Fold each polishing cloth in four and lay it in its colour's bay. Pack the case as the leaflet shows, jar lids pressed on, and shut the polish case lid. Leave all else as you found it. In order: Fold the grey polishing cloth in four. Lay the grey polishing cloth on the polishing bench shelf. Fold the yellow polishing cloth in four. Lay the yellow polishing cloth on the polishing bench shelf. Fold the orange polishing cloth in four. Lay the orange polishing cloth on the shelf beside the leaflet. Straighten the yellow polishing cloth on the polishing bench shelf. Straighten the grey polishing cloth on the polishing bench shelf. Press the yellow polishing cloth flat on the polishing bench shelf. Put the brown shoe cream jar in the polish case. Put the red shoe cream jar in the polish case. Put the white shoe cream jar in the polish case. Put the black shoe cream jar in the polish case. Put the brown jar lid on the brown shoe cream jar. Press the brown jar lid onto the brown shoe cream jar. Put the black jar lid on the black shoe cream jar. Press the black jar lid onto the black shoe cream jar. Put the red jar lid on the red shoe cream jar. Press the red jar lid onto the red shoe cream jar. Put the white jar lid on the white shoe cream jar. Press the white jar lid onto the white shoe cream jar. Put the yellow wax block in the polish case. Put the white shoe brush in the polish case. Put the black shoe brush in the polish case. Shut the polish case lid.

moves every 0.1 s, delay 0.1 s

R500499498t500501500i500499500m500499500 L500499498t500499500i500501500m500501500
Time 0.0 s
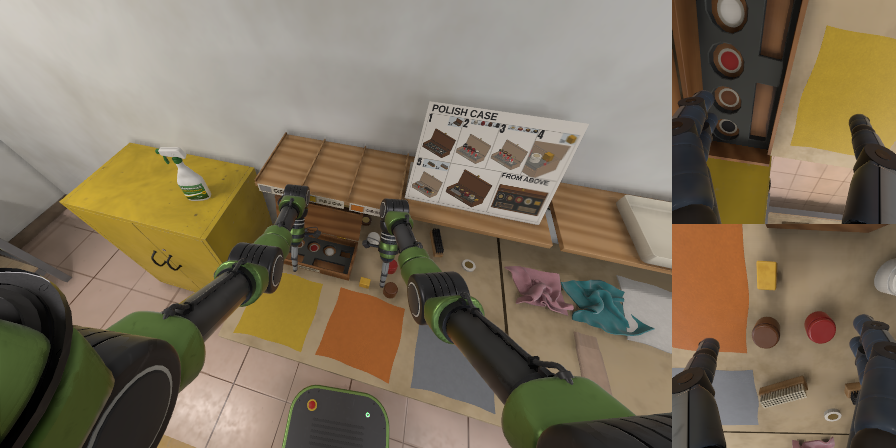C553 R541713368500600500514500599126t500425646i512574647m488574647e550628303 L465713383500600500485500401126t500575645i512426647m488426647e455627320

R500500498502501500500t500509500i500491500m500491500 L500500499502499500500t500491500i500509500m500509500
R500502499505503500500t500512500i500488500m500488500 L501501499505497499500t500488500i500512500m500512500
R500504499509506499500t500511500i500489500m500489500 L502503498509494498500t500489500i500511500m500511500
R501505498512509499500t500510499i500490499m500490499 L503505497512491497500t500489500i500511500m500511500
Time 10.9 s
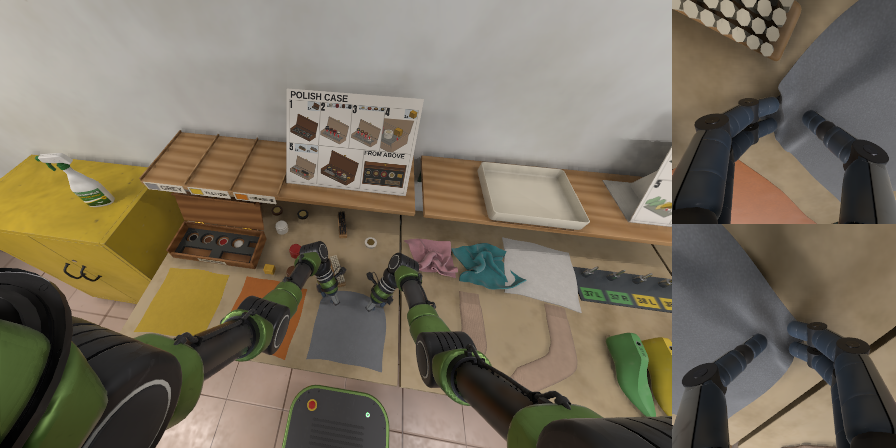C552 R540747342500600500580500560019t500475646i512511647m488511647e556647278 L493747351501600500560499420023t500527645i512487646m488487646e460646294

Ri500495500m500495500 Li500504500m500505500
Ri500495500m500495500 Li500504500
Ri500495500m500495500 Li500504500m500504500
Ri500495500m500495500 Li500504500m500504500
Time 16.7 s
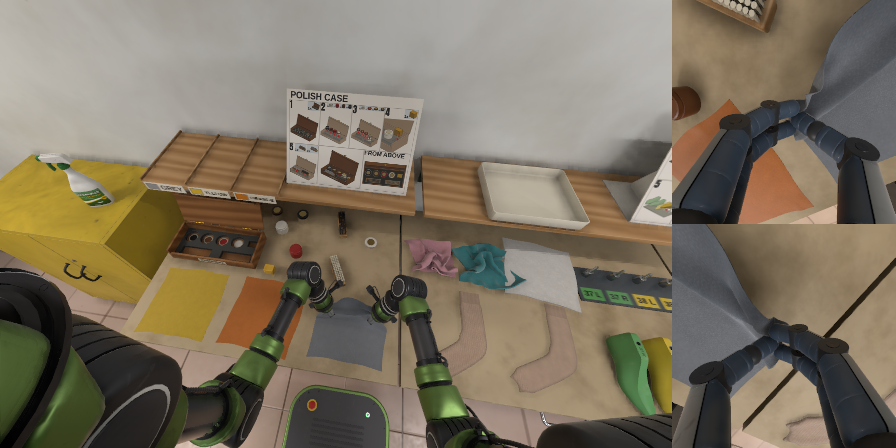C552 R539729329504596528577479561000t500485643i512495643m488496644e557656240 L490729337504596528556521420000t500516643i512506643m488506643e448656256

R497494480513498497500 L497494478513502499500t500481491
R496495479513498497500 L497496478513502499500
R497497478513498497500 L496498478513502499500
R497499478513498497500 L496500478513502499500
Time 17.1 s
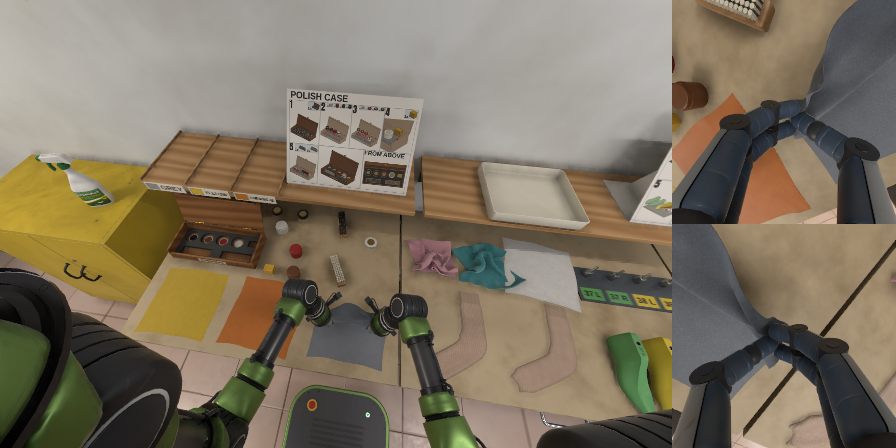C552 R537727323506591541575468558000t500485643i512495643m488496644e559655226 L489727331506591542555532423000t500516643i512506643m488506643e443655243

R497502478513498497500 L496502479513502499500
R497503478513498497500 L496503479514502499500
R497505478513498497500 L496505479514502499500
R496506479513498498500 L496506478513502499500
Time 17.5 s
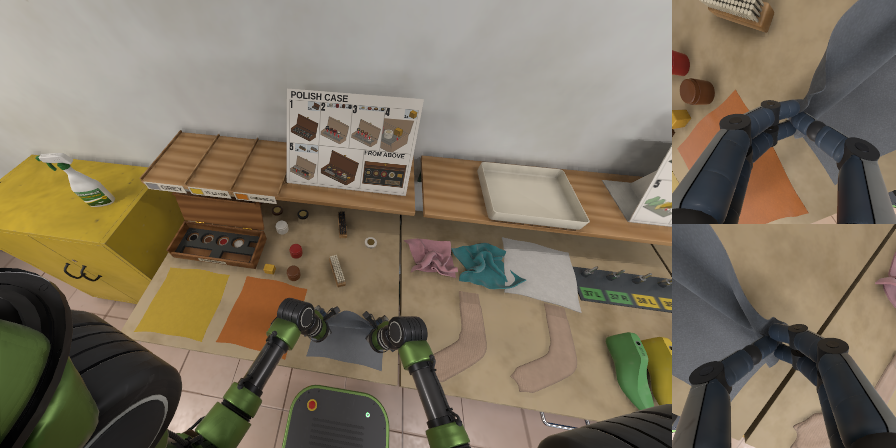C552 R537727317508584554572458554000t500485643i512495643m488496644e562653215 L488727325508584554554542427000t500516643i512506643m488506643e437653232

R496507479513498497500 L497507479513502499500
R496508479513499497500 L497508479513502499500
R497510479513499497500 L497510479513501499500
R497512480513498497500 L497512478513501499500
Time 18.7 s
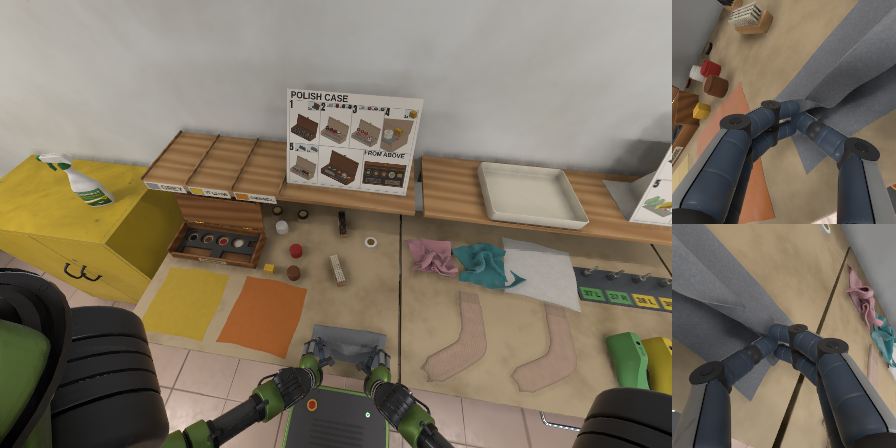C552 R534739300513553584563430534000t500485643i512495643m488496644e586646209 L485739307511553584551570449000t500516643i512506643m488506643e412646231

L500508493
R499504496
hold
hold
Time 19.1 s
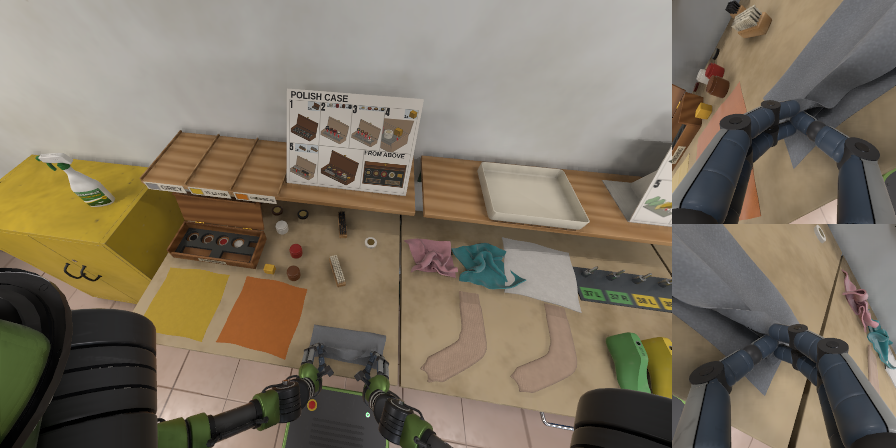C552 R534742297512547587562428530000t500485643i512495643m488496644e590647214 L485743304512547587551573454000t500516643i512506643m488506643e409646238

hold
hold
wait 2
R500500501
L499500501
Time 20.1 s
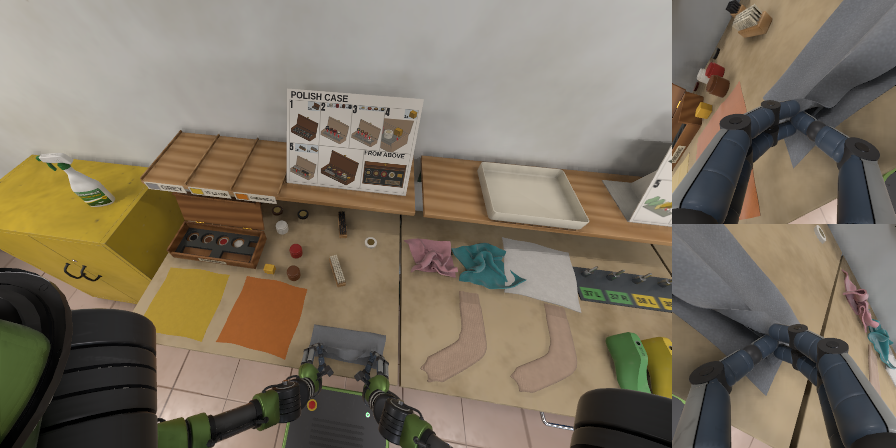C552 R534743297512547588562428530000t500485643i512495643m488496644e590647215 L485743304512547587551573454000t500516643i512506643m488506643e409646238

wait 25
R500496504498501500500 L500496504498500500500
R501492508497501501500 L501491508496500500500
R502486513494501501500 L502486514494499500500
R502483517493501502500 L503482518493499500500
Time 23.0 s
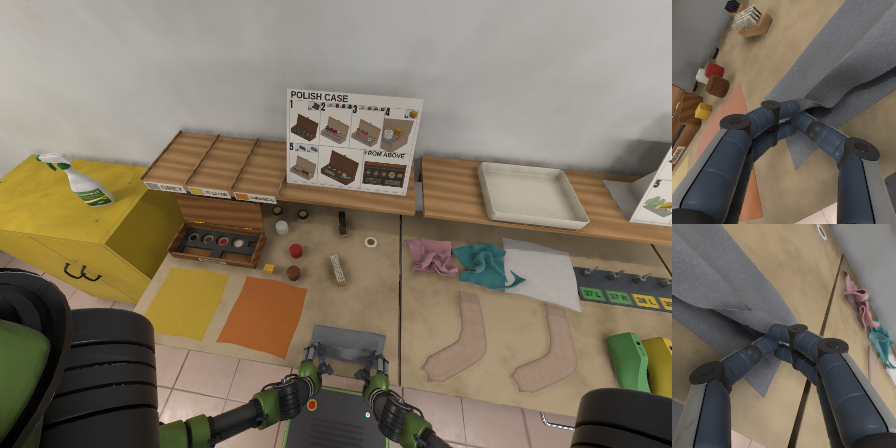C552 R534742298513548587563428531000t500485643i512495643m488496644e589647213 L485742305512549587551572452000t500516643i512506643m488506643e410646236

R502481521491501503500 L504481521491499500500
R503481523491501504500 L504481523490499499500
R503482524490501504500 L505483524489500499500
R502483525490500504500 L504484525489500499500
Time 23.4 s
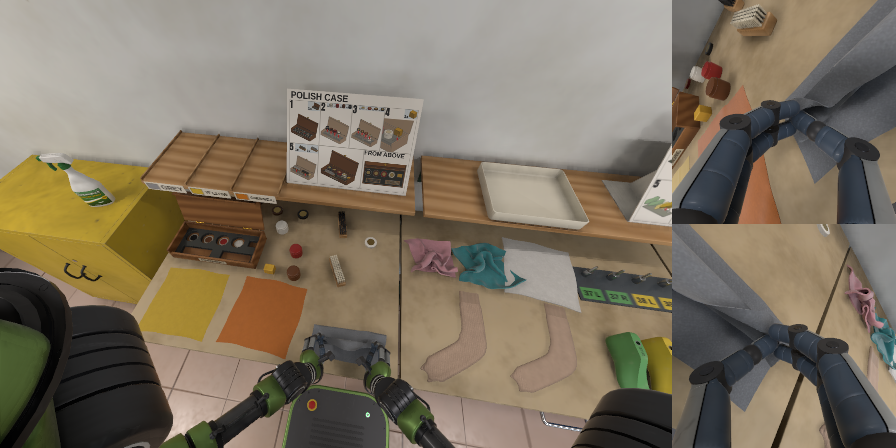C552 R535736304513556582565433536000t500485643i512495643m488496644e581647206 L485736311511556582552567447000t500516642i512506643m488506643e417646227

R502486527489501504500 L504487527489499499500
R503490528489501504500 L504490528489499500500
R504493529489501503500 L505494528489498500500
R504497528489501503500 L505497529489498500500
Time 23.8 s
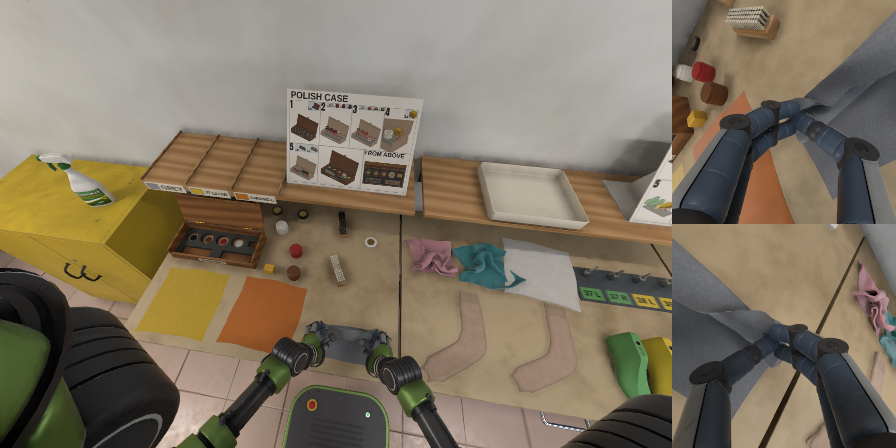C552 R535732311511565575568440542000t500485643i512495643m488496644e571649206 L487733318511565575553560440000t500516642i512506643m488506643e427649224

R504500528490502503500 L505500530489498500500
R504502527490502503500 L504502530489498500500
R504502524492502503500 L503502525491498500500
R503502518494502502500 L502502518493499500500
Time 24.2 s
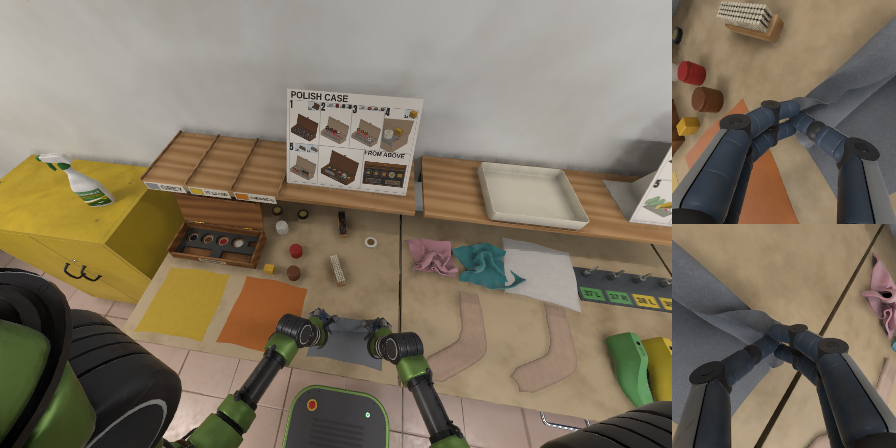C552 R537732321510575566571448548000t500485643i512495644m488496644e563652214 L488732329510575566554552434000t500515642i512506643m488506643e436652231

R502501507498501500500 L500500507498499500500
R500499496502500499500 L499499495503500500500
R498498485507499498500 L497498484507501500500
R497498479510498497500 L497498478510502500500
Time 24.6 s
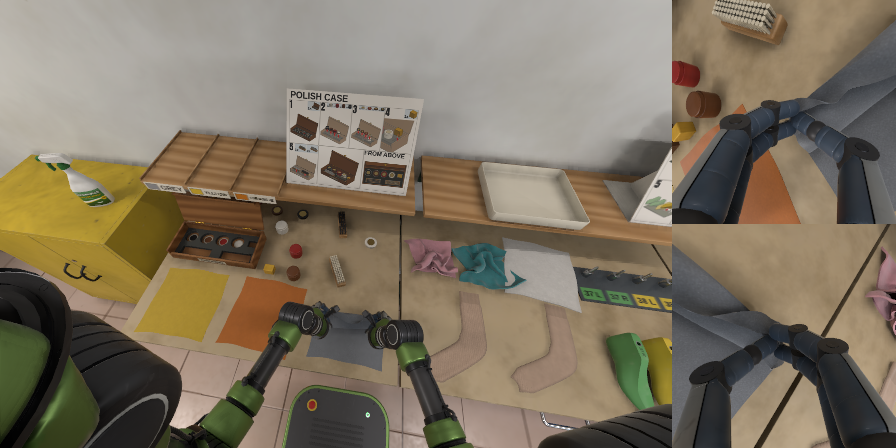C552 R537733324510577563572451549000t500485643i512495644m488496644e561654218 L488733332509577563555549432000t500515642i512506643m488506643e439654235

R497500476512498497500 L497499475512502500500
R497502475512498497500 L497501475513502500500
R498504475512498497500 L496503475513502500500
R497506476512498496500 L495505476513502500500
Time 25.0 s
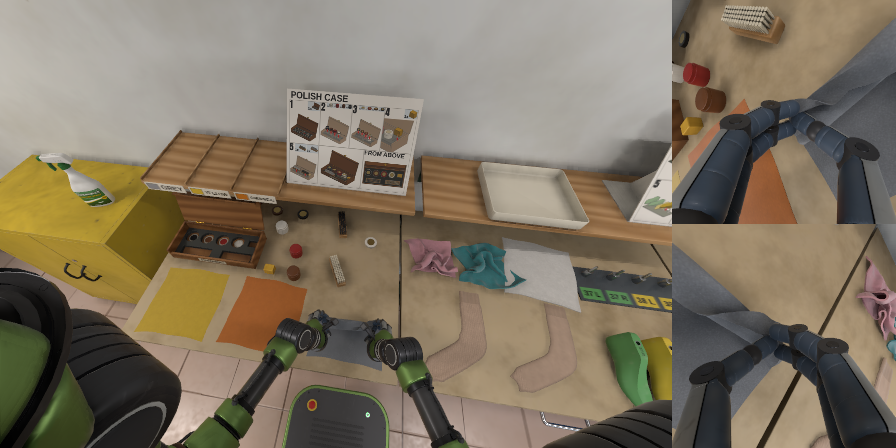C552 R536732318511569571569443545000t500485643i512495644m488496644e566651210 L488732326510570571553557437000t500515642i512506643m488506643e432651228

R497509477513498496500 L495508477513501500500
R496512478513499496500 L496511478513501500500
R497513479513499496500 L497513479513501500500
R498515479512499497500 L497514480513502499500
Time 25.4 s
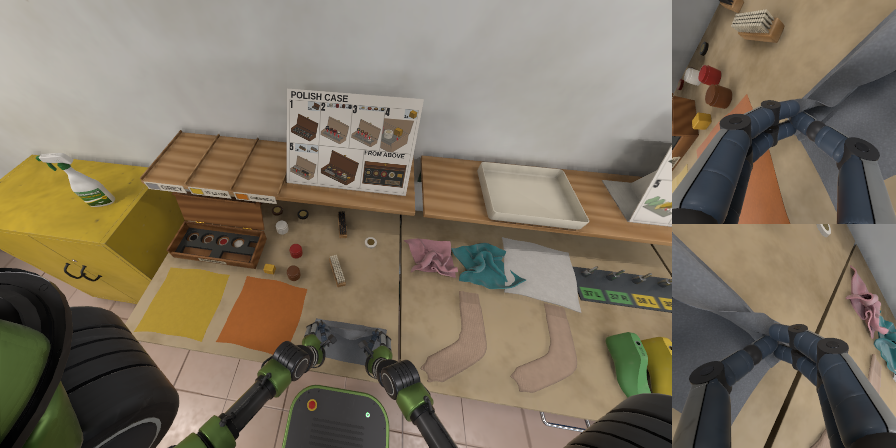C552 R536734312512560579566436538000t500485643i512495644m488496644e574648206 L487734319511560579552564444000t500515642i512506643m488506643e424648225

R498517481512498497500 L497516481512502499500
R497518483511498497500 L498518482512502499500
R497516486509499498500m500485491 L499516485510501499500
R497512489507499499500 L500513488507501499500
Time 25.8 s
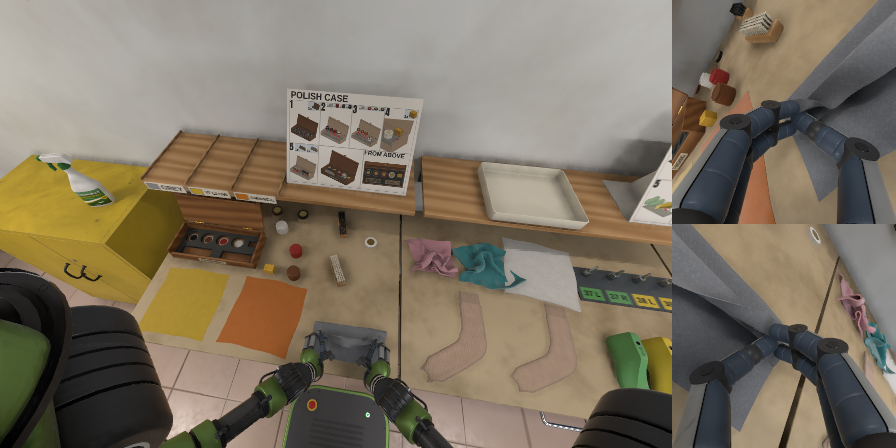C552 R535740305514546588563427529000t500485643i512495643m488496644e582648210 L485739313512547588552572454000t500516642i512506643m488506643e416647230

L500508493504501499500
hold
R499501498501500500500
L500500499
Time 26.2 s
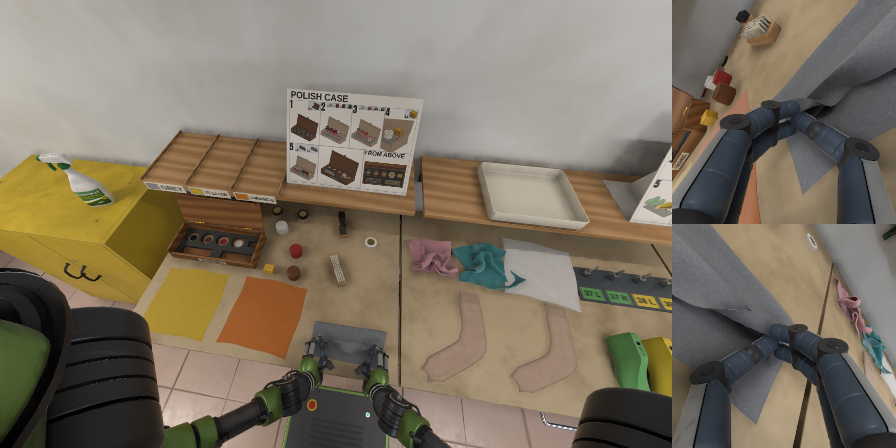C552 R534743302513541590562425525000t500485643i512495643m488496644e585648214 L485742310513541590552575458000t500515642i512506643m488506643e414648235

hold
hold
hold
hold
hold
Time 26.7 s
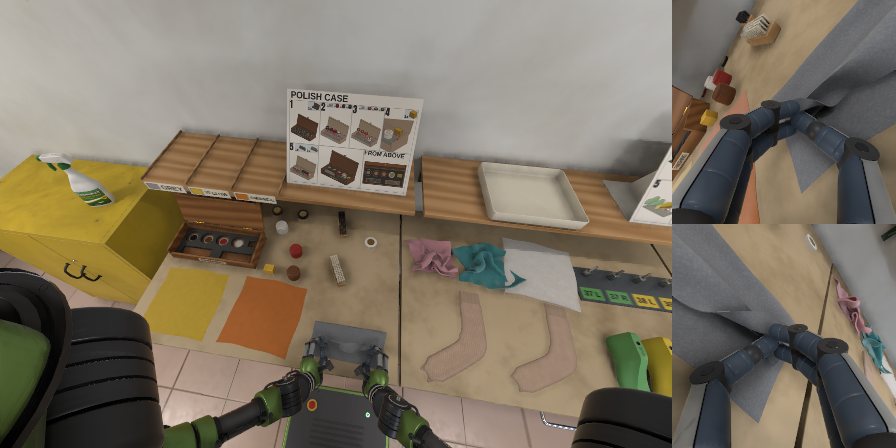C552 R534743302513540590562425524000t500485643i512495643m488496644e585648215 L485743310513541590552575458000t500515642i512506643m488506643e414648235

hold
Rt500518492i500489493m500487492 Lt500483492i500511493m500511493
Rt500508497i500503499m500501498 Lt500492497i500497499m500497499
Rt500495501i500517502m500521502 Lt500505501i500483502m500483502
Rt500487503i500531503m500527502 Lt500512503i500469504m500469503
Rt500484504i500531503m500528503 Lt500515504i500468504m500468503
Rt500490502i500520501m500517501 Lt500510502i500479502m500479502
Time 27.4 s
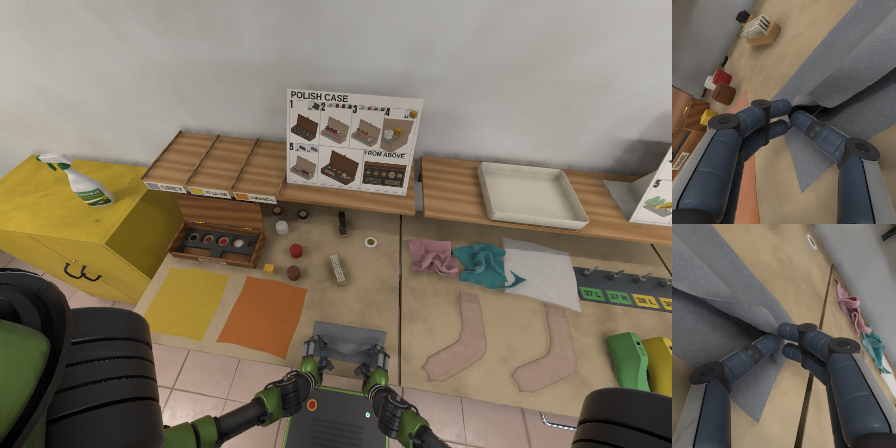C552 R534743302513540590562425524009t500482643i512508645m488510645e585648215 L485743310513541590552575458008t500518643i512493645m488493645e414648235

Ri500508500 Li500492500m500492500
Ri500501500 Lm500499500
R501499499 L499499499
R502498496 L498497496
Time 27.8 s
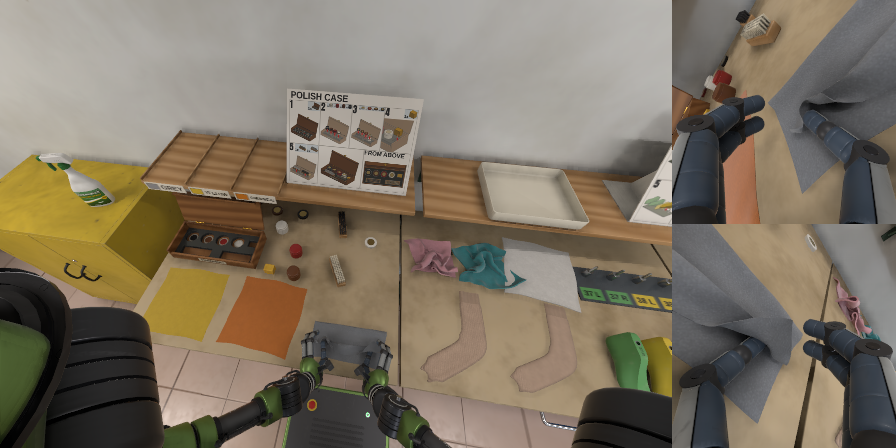C552 R534743302513540590562425524037t500473645i512527646m488526646e585648215 L485742310513541590552575458037t500528645i512473647m488473646e414648235

R504496493 L495495493
R505494489499500500500 L492494490
R506493486 L490494488499500500500t500499500
R507493484498500500500 L490494487498500500500
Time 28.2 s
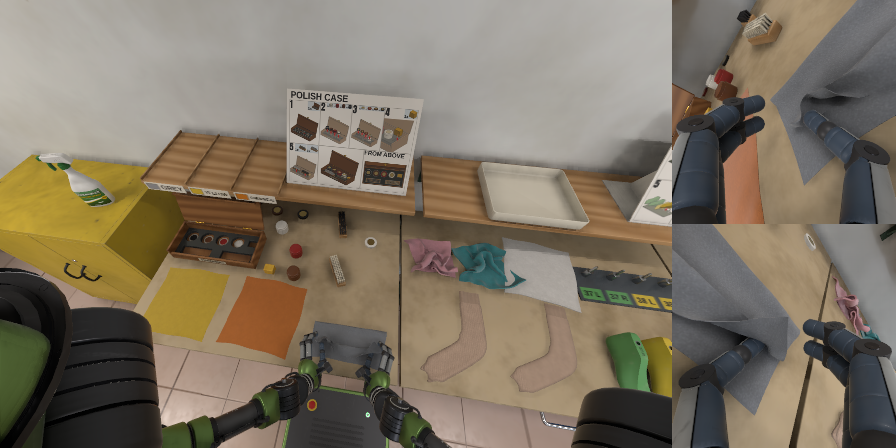C552 R535742301513541590562425525037t500472645i512527646m488527646e587647214 L484741308513541590552575458037t500528645i512473646m488473646e411647236

R507493484498500501500 L489494486
R507493485497500501500 L489493487497500501500
R507492486496500501500 L489491489496500501500
R507490488494500501500 L489489492494500501500
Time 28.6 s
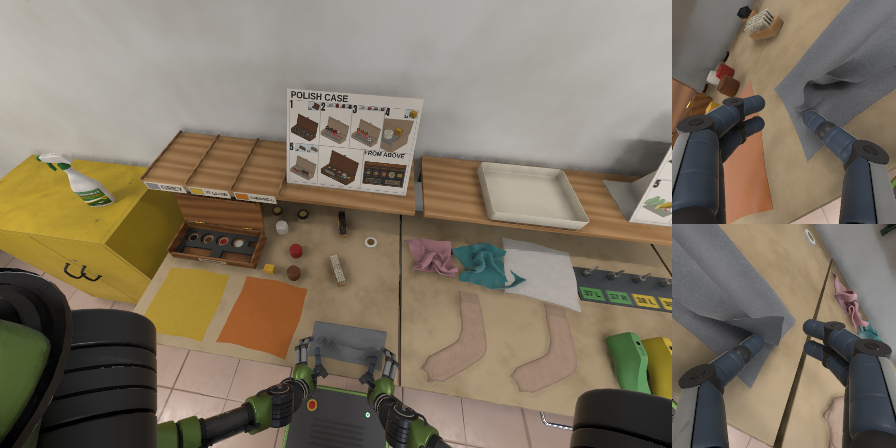C552 R537740296513543589562426527037t500472645i512526646m488527646e594645214 L481739303513543589552574457037t500527645i512473646m488473646e405644238

R507487489493500500500 L489487493493499502500
R507485491491500501500 L490485494491499502500
R505484492490500501500 L492484495490500501500
R504486495492500502500 L495486497491501501500
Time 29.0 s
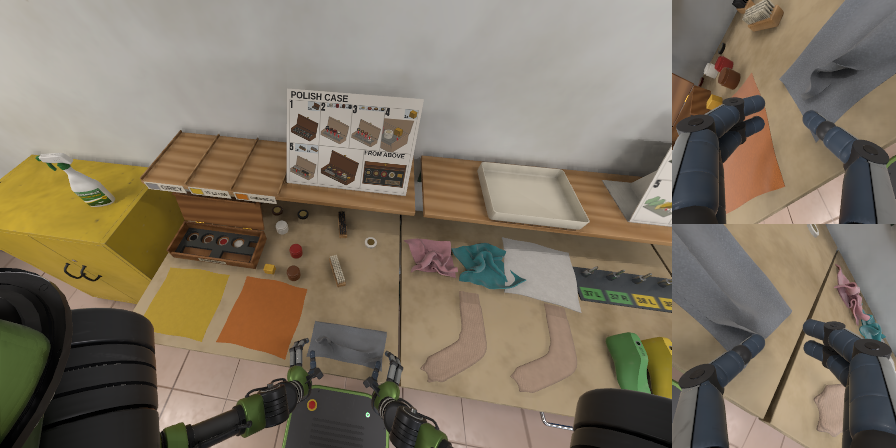C552 R539737292513549586562428531037t500472645i512526646m488527646e597642209 L477736301512549586551572452037t500527645i512473646m488473646e402641232

R502489497494500502500 L498489498494501500500
R501493499 L500493499
hold
L500499500499500500500
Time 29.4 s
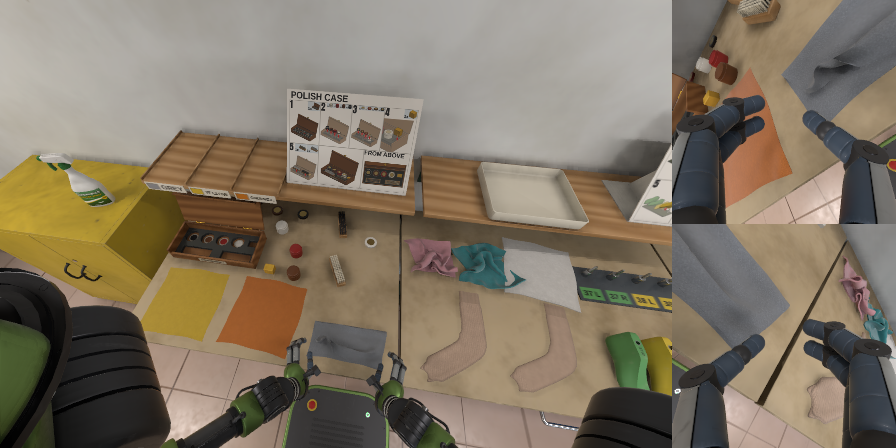C552 R541732291512557582564433537037t500472645i512526646m488527646e594639201 L476732300512557582550568446037t500527645i512473646m488473646e404639222

hold
R500500500 L500500500
hold
hold
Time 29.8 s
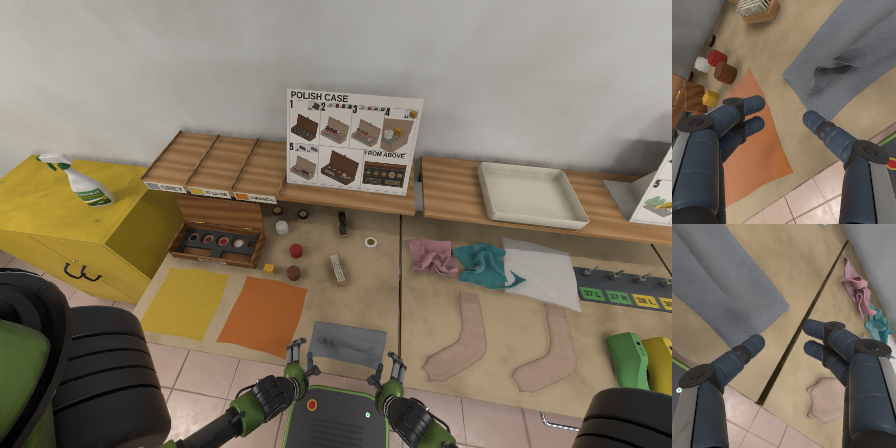C552 R541732290512557581564433538037t500472645i512526646m488527646e594639200 L476732300512557581550567445037t500527645i512473646m488473646e404638221

hold
R500500502497502501500 L502500503498501501500t500496500i500505500m500505500
R500499505494504504500t500507498i500495499m500495499 L505500507495502503500
R500498507491506507500t500503500i500497500m500497500 L508500511492503504500t500496500
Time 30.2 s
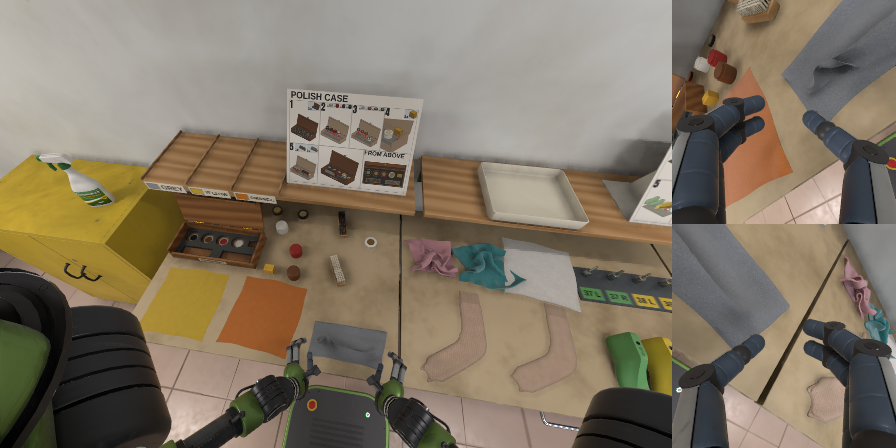C552 R541732290512558581564433538037t500472645i512526646m488527646e594639200 L476732300512558581549567445035t500527645i512474646m488474646e405639221

R499497509489508510500t500507498i500495499m500495499 L511500513490504505500t500496500i500505500m500505500
R499497510488509511500t500513496i500489497m500489497 L513500515488505505500t500496500i500505500m500505500
R498497511488510511500t500499501i500501501m500500501 L513500516487505506500t500496500
R498496512488510511500t500495502 L514500517487505506500t500496500i500505500m500505500
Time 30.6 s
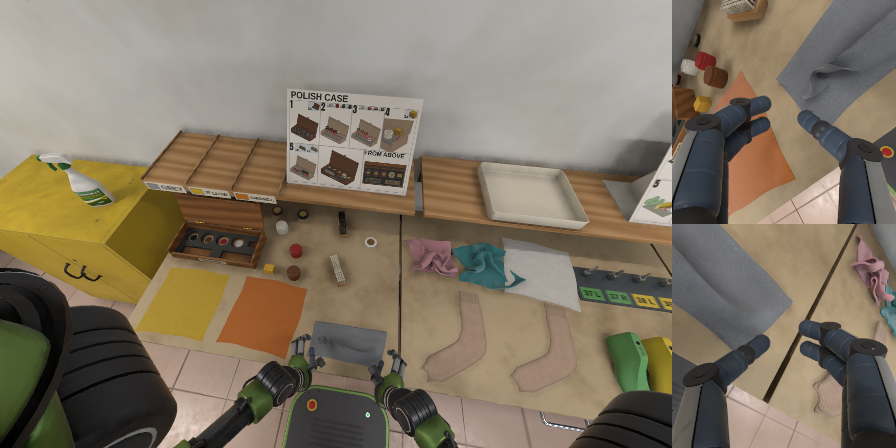C552 R541732293513567573573444539024t500480643i512521645m488521645e582641194 L479732304511566574544564437024t500521645i512480646m488480646e415642218

R498497512487510512500i500506502 L514500517487505506500t500496500i500505500m500505500
R499497512487510512500 L514500518487505506500t500496500i500505500
R499497512487510512500 L513500518487505506500t500496500i500505500m500505500
R499498511487510511500m500501500 L513501518487504506500t500496500i500504500m500505500
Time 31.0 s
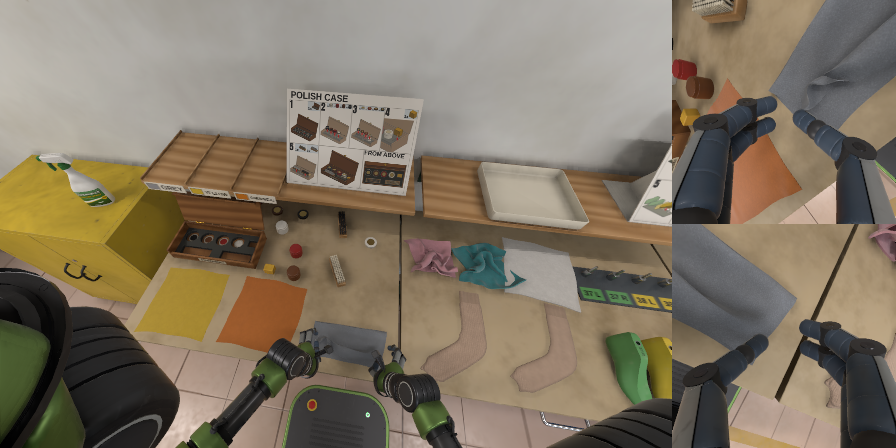C552 R540731296511578561583459537030t500476645i512523647m488523647e570643194 L483733309511577563536556426014t500517645i512486647m488485646e424647222

R499499511487511510500 L513502517487504506500t500496500i500503500
R500500510487512509500 L513503516487504506500t500498499i500502499m500502499
R500500509487512509500 L513504515487505506500t500491496i500508497m500507497
R500501509487513508500 L513507514487505505500t500498500i500502500m500502500
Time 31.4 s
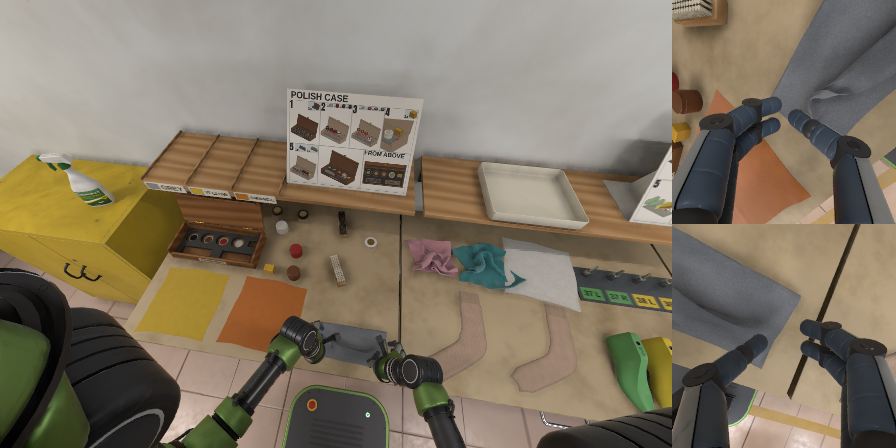C552 R540731299508587548591474531031t500475645i512524647m488524647e563647198 L487734314508585551529547417006t500513645i512489646m488490646e432652231

R499501509487513507500 L513509513487505505500t500494498i500505498m500505498
R499502509486513507500 L511512511488504504500t500491496i500507497m500508497
R499503507486513507500 L510514509488503504500t500503502i500497501m500497501
R499503507486514506500 L509516508489503503500t500505503
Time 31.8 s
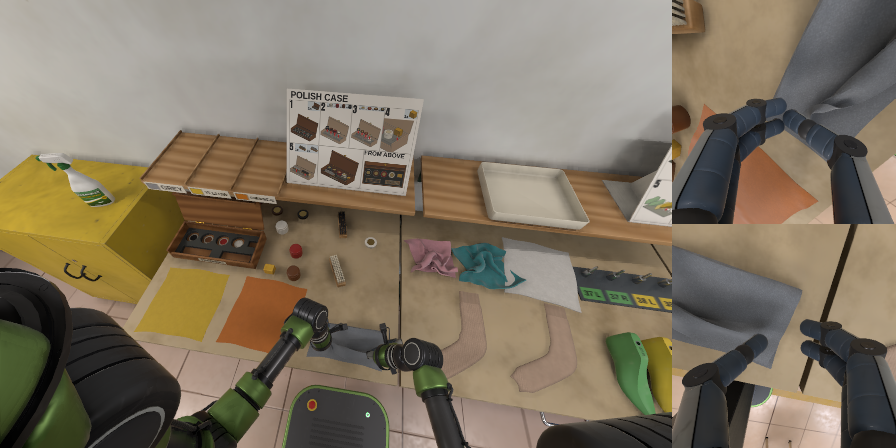C552 R539732301506594533597486521031t500475645i512524647m488524647e560650205 L491737318506592538521536409000t500506643i512495644m488495644e440655242

R499502507487513506500 L508517507490503503500
R499502506489511505500 L505516504493502502500
R499501505492509504500 L502514501495501501500
R499501502494506503500 L498510495
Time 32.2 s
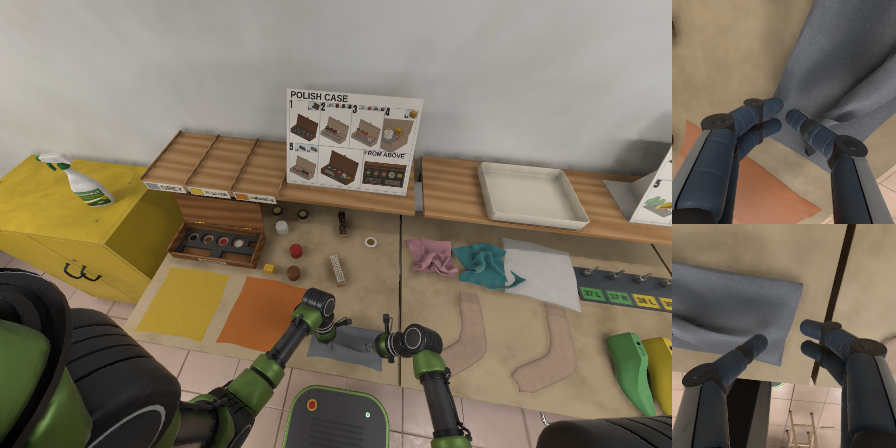C552 R539733303504598518600495508031t500475645i512524647m488524647e558652212 L494742320504596528518526405003t500511645i512491646m488491646e446656251

R499501500496505502500 L496505491
R500501500497504501500 L494502486
R500501500497504500500 L493501483
R500501501497504500500 L492501481
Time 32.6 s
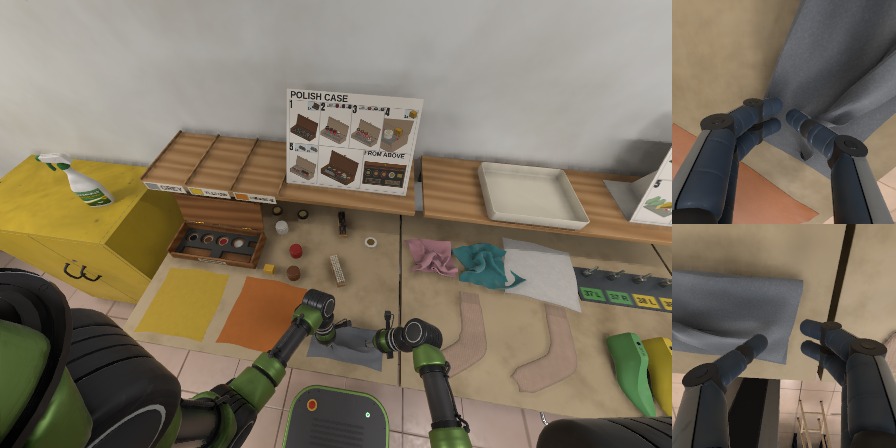C552 R539733304502599513600498502031t500475645i512524647m488524647e558653214 L493745318504597525517524405003t500511645i512490646m488490646e446656251

R499501500497504501500 L491501480
R499502500497504501500 L491500480
R499502499497504501500 L491500480
R500501499497504501500 L491500481
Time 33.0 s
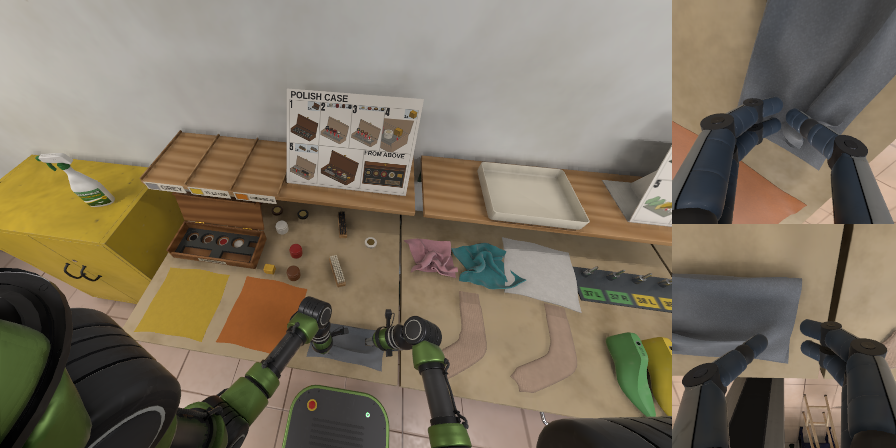C552 R539734304502600509600499497031t500475645i512524647m488524647e558653216 L490745312504597525517524405003t500511645i512490646m488490646e443655246

R500501499497504501500 L490501481
R501501500497505501500 L490501481
R501502500496505501500 L489501481
R500502500496505501500 L490500481
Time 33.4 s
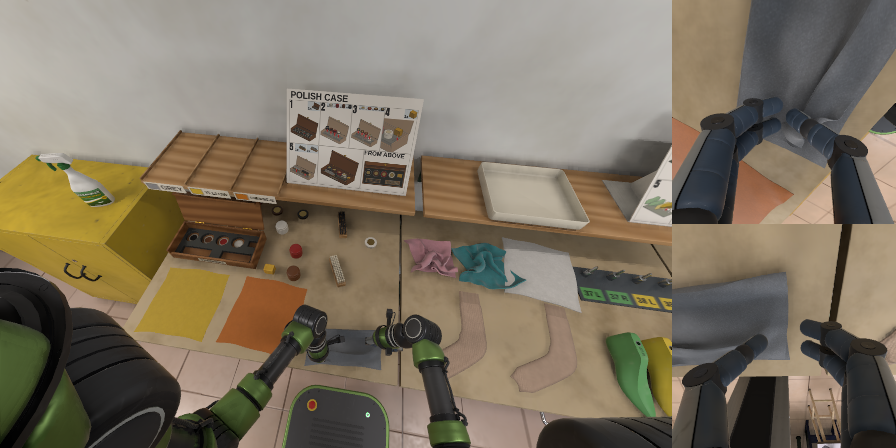C552 R539734304501600505600500492031t500475645i512524647m488524647e557653217 L487745306504597525517524405003t500511645i512490646m488490646e439655241

R500502500497504500500 L490500482
R500501500497503500500 L492500484
R500501499498503500500 L492499487501500500500
L492494491503498499500
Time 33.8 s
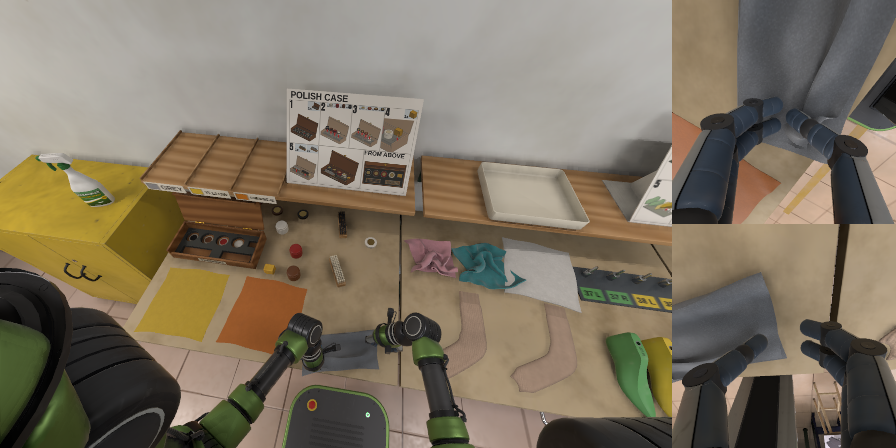C552 R539735304500600501599500487031t500475645i512524647m488524647e557654219 L484746300504597525517524405003t500511645i512490646m488490646e436653236

L488489492505496498500
L482482495508493496500
L476477497509491495500
L471474500510489494500
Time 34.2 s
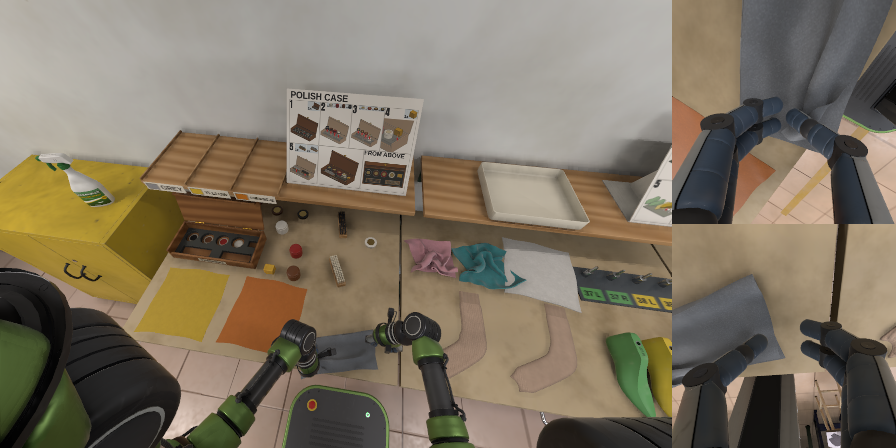C552 R539735304500600500599500486031t500475645i512524647m488524647e557654219 L481743298505595530521528406003t500511645i512490646m488490646e432651230

L468473503511488494500
L466473505511487493500
L467474506510488493500
L471478506508489494500
